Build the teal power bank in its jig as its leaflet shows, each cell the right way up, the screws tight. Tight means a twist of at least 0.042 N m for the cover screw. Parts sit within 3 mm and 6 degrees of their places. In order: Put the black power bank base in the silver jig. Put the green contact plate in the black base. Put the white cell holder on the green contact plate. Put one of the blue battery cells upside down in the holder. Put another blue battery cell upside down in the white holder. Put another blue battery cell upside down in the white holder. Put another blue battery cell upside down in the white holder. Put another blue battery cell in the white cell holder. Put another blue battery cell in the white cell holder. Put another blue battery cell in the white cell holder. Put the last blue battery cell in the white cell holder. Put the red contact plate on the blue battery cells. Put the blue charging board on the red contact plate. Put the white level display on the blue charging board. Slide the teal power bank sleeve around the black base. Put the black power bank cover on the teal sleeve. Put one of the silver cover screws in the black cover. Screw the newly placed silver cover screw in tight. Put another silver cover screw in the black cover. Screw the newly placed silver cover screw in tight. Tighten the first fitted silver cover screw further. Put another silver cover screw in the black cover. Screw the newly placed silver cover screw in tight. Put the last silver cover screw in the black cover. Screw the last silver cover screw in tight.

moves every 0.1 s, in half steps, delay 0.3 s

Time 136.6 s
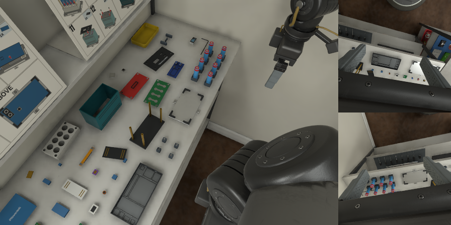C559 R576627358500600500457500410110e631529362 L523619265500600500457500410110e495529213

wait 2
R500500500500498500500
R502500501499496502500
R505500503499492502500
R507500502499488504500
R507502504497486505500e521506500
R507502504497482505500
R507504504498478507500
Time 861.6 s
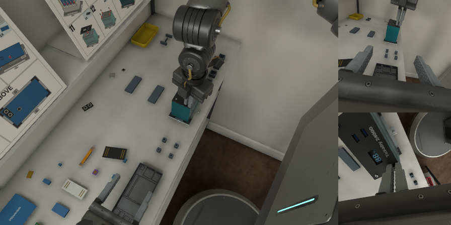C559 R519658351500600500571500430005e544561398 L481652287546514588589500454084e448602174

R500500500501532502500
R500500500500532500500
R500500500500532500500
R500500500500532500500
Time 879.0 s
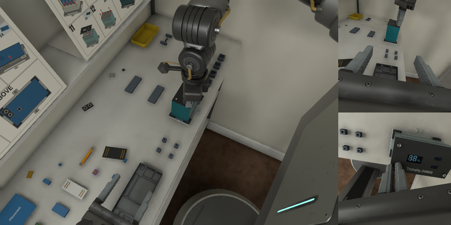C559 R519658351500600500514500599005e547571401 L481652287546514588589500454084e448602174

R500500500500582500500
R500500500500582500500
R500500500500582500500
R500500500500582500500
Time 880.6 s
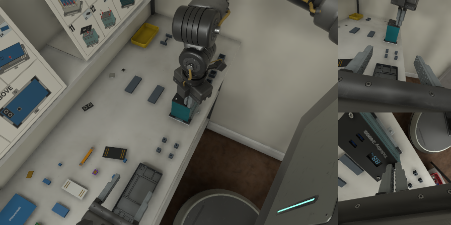C559 R519658351500600500558500418005e548576401 L481652287546514588589500454084e448602174

R500500500500544500500
hold
hold
R500500500500500500514
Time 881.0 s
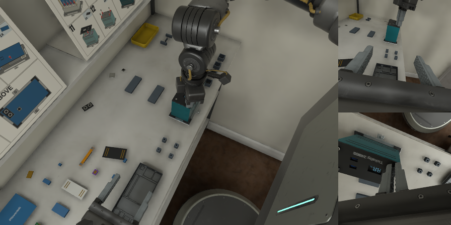C559 R519658351500600500507500400005e548577401 L481652287546514588589500454084e448602174

R500500500500500500507
hold
hold
hold
hold
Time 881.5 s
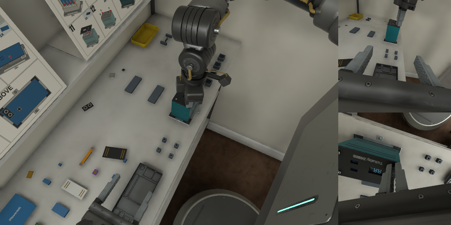C559 R519658351500600500504500400008e548577401 L481652287546514588589500454084e448602174

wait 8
R500500500500492500500
R500500500500470500500
R500500500500448500500
R500500500500438500500
R500500500500436500500
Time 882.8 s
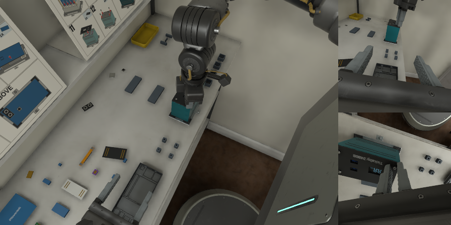C559 R519658351500600500507500400012e548577401 L481652287546514588589500454084e448602174

R500500500500436500500
R502500499500436500500
R502500499500436500500
R500500500500436500500
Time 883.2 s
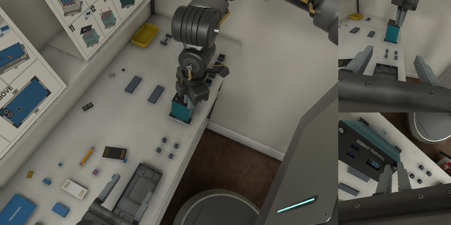C559 R519658351500600500546500411012e548577401 L481652287546514588589500454084e448602174

R500500500500436500500
R500498500500436500500
R500498500500436500500
R501500502500436500500
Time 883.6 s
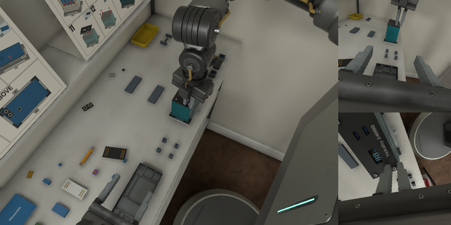C559 R519658351500600500581500441012e548577401 L481652287546514588589500454084e448602174

R501500502500436500500
R500500500500436500500
R500500500500436500500
R500500500500436500500
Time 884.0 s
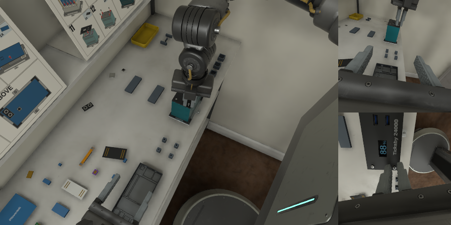C559 R519658351500600500599500484012e548577401 L481652287546514588589500454084e448602174

R500500500500436500500
R500500500500436500500
R502500499500438500500
R502500499500438500500
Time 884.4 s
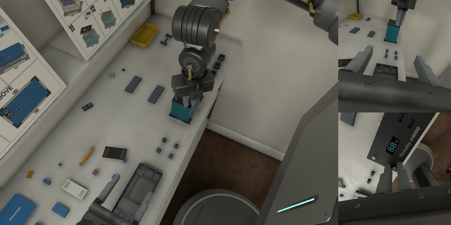C559 R519658351500600500595500530012e548577401 L481652287546514588589500454084e448602174

R500500500500436500500
R499500498500436500500
R499500498500436500500
R500498500500436500500
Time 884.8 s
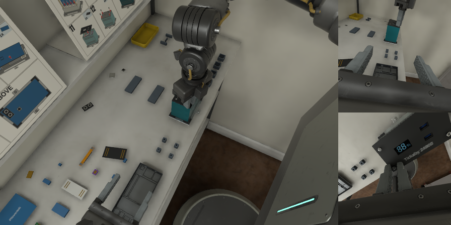C559 R519658351500600500572500570012e548577401 L481652287546514588589500454084e448602174

R500498500500436500500
R500500500498436501500
R500500500498444501500
R501500502500468500500
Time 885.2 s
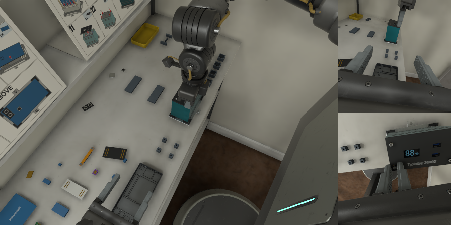C559 R519658351500600500532500595012e548577401 L481652287546514588589500454084e448602174

hold
hold
hold
hold
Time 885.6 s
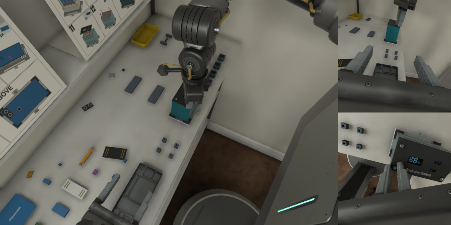C559 R519658351500600500496500600012e548577401 L481652287546514588589500454084e448602174

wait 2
R500500500500500500497
R500500500500500500497
R500500500500500500505
R500500500500500500505
R500500500500500500505
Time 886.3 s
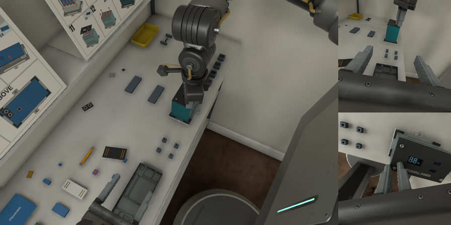C559 R519658351500600500495500600012e548577401 L481652287546514588589500454084e448602174

R500500500500500500505
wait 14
R500500500500510500500
R500500500500540500500
R502500499500568500500
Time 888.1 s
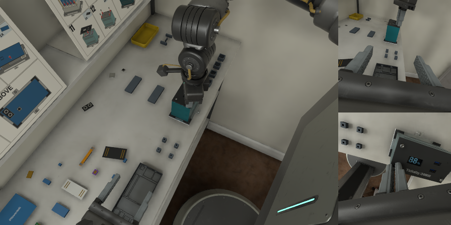C559 R519658351500600500495500600006e548577401 L481652287546514588589500454084e448602174

R502500499500580500500
R500500500500582500500
R500500500500582500500
R500500500500584500500
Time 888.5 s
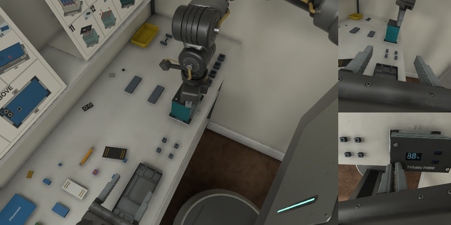C559 R519658351500600500529500596006e548578401 L481652287546514588589500454084e448602174

R500500500500584500500
R502500499500584500500
R502500499500582500500
R502500499500582500500
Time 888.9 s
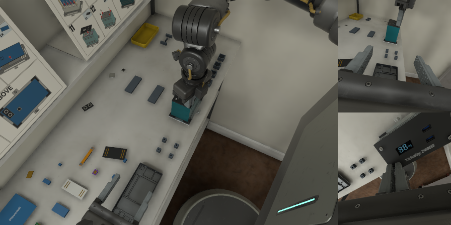C559 R519658351500600500577500563006e548578401 L481652287546514588589500454084e448602174

R500500500500582500500
R500500500500582500500
R500500500500582500500
R500500500500582500500
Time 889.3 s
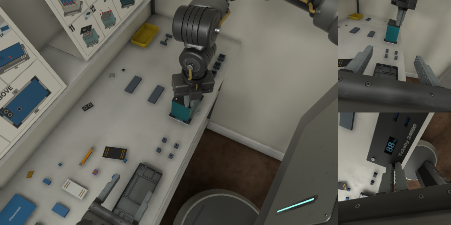C559 R519658351499600500600501508006e548578401 L481652287546514588589500454084e448602174

R500500500500582500500
R500500500500582500500
R500500500500582500500
R500500500500584500500
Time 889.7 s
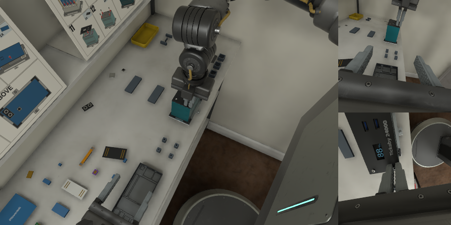C559 R519658351500600500587501451006e548578401 L481652287546514588589500454084e448602174

R500500500500584500500
R500500500500582500500
R500500500500572500500
R500500500500542500500
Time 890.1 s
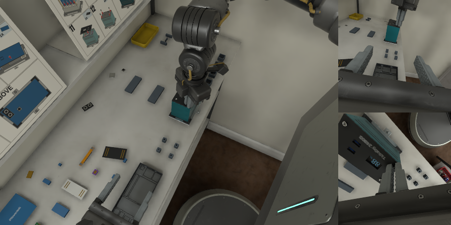C559 R519658351500600501544501410006e548577401 L481652287546514588589500454084e448602174

R500500500500514500500
hold
hold
R500500500500500500514
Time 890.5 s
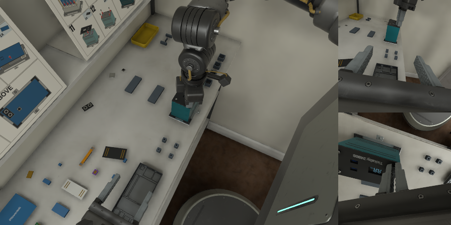C559 R519658351500600501505501400006e548577400 L481652287546514588589500454084e448602174

R500500500500500500507
hold
R500500500500500500495
hold
hold
